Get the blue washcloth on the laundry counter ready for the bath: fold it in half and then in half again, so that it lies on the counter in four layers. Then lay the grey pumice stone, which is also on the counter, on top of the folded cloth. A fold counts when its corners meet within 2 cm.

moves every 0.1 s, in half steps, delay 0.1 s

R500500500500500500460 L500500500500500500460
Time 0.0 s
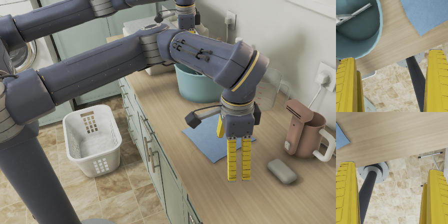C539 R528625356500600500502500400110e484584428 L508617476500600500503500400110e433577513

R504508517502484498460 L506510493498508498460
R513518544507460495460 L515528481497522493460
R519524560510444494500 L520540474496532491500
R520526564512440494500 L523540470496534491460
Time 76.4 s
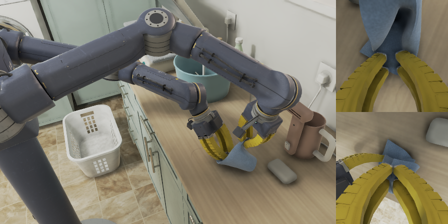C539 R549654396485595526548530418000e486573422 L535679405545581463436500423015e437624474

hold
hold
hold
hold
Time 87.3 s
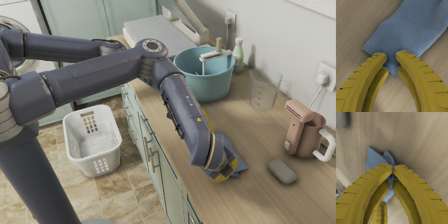C539 R532676388532585542426550455000e477599438 L521679430553581475457500410016e429627507

R493502556502486500500 L474504553500484502500
R494502546502490500500 L478504544500488500500
R498500526500494500500 L488504526
R500500508 L495504511
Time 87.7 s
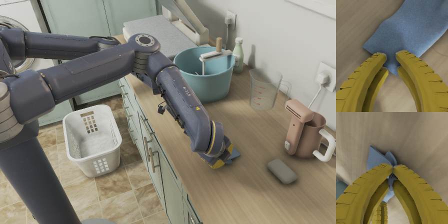C539 R530676401527585545431550447000e471598444 L515679441555581480467500406016e424628517

hold
hold
hold
hold
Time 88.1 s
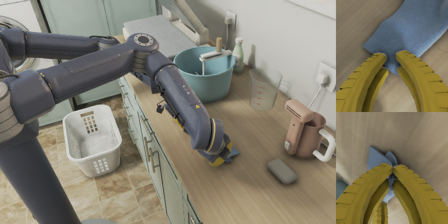C539 R530676402526585545432550446000e471598445 L514679442555581481468500405016e424628518

hold
hold
hold
hold
hold
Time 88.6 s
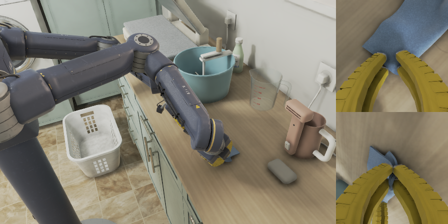C539 R530676402526585545432550446000e471598444 L514679442555581481468500405016e424628518

hold
R500500500
hold
R500500500500500500531 L500504502502500500515
L500500502
R498500498 L500496502
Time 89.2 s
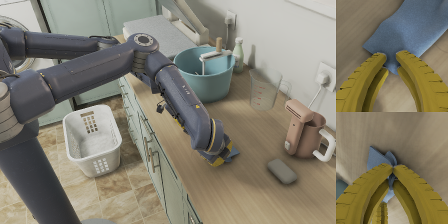C539 R530676402526585545432550446000e471598444 L514679442555581481468500405016e424628518

R497500497 L500494502
R496500499 L502492500
R496498499 L502492500
R493498496 L500492502
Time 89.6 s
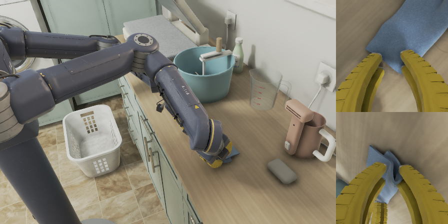C539 R530676402527585545432550446027e471598445 L514678442555581481468500405032e424627518

R490480490495504513500 L505486505
R489458483489512530500 L514478511
R496450489488516536500 L520474511502506502500
R506460501486516536500 L523476507503518505500
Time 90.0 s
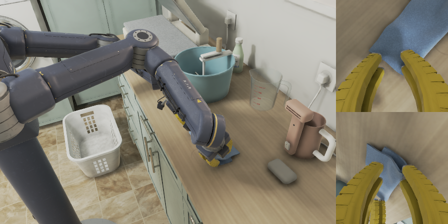C539 R528671400519589541425540448032e471594445 L515674443555581481468500405032e425625518

R523480526486514534500 L524484501505530507500
R538496550489512530500 L525488499508538512500
R546506560489510528500e509514490 L526488496509542512500
R547508562490510526500 L526490494509544512500
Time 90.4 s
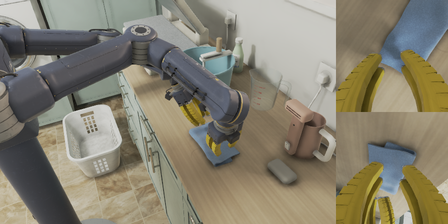C539 R532666405499595531412514454032e471592444 L521671444546585475449501414032e428619516

R533504544494508517500 L526490496508544512500
R514504518499504506500 L525490498508542512500
L517492496506530508500
R500500500
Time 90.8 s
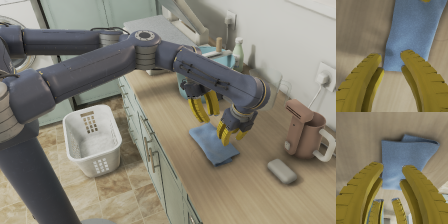C539 R539667414487596526409499458032e474594441 L526668443527591468424500435032e434614504

hold
hold
R493530496499496504500 L489526493499506504500
R487558495496492507500 L479552485497512505500
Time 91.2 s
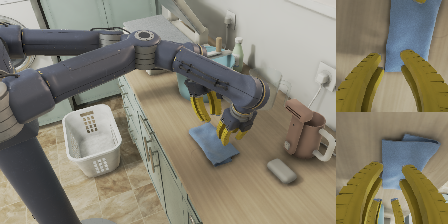C539 R539667414488596527409500458032e474594442 L527668443525591467420500439032e435613501

R489558495 L483552486497508505500
R493540496500498502500 L491536494
R497528497e501514496 L497526497500502500500
R500524498 L500524500
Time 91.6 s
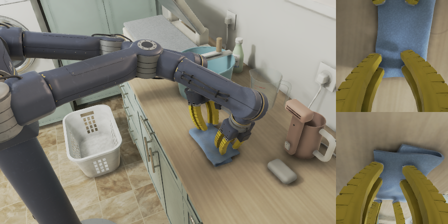C539 R537678413483595525411496455032e474602440 L524677441520591465417496444032e434619498

R500512500
L500508500
hold
hold
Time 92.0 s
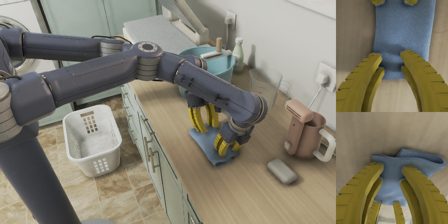C539 R537680413483595525411496455031e474603440 L524680441519591464417496445032e434621498

R500508500500500500490 L500510500500500500490
R500506500500500500490 L500512500500500500490
R500506500500500500490 L500508500500500500490
L500506500
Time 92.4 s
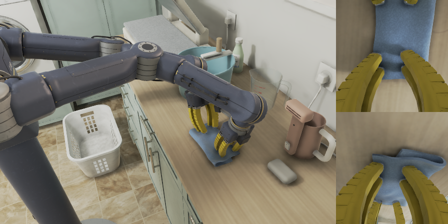C539 R537680413483596524411496455031e474603440 L524680441519591464417496445031e434621498

R500506500502500500490 L500506502500500500490
R500506500502500500490 L500506500500500500490
R500506500500500500490 L502506500500500500490
R498506502500500500492
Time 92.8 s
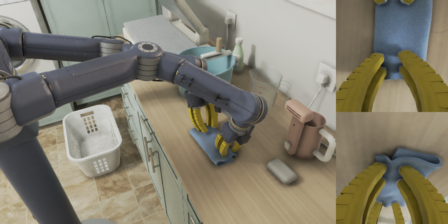C539 R537680413483596524411496455021e474603440 L524680440519591464417496445023e434621498

R498508502502500500492 L500506500500500498490
R500508502502500500495 L500506500500500498492
L502508502500500500493
R498504500 L502504500
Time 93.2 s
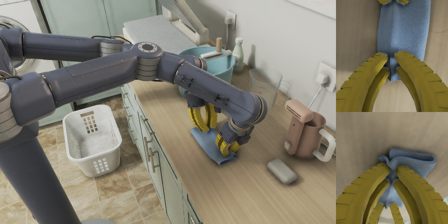C539 R537680413483596525411496455004e474603440 L524680440519591464417496445008e434621498

R495490497500502500500 L498492500
R489474493500504500500 L495478497500504498500
R484466488500506500490 L492468492500506498500
R481466485500508500500 L492466490500508500500
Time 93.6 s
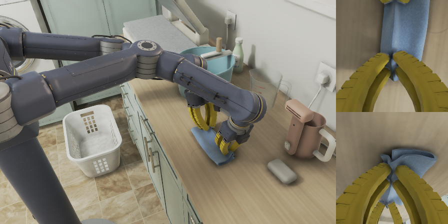C539 R536678412484596525410496456004e473601441 L523678440519591464416496446006e434620499

R479470483500510502500 L489468487500510502500
R477476483500512502500 L485474486500512500500
R485486486 L490484490500508500500
L497496497500504500490
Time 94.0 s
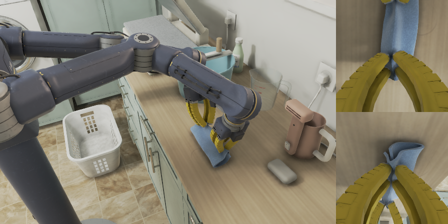C539 R531671409486596526407496464002e472597444 L521671437516591463412496452006e435617500

R500500500
L502500500
hold
L500500500
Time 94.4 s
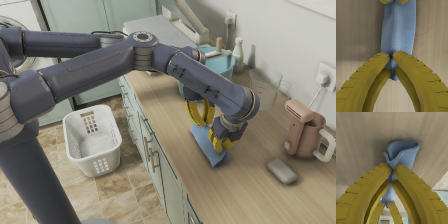C539 R531671408486596526407496464002e472596444 L520670437516591463411496454005e435617500

hold
hold
hold
hold
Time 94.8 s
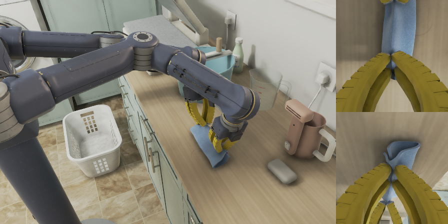C539 R531671408486596526407496464002e472596444 L520670437516591463411496454001e435617500

hold
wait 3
R519506515500494500500e508498492 L515506514500492500500
R537512527500488500500 L529512525500484500500
R539516527500486500500 L528518523500486500500
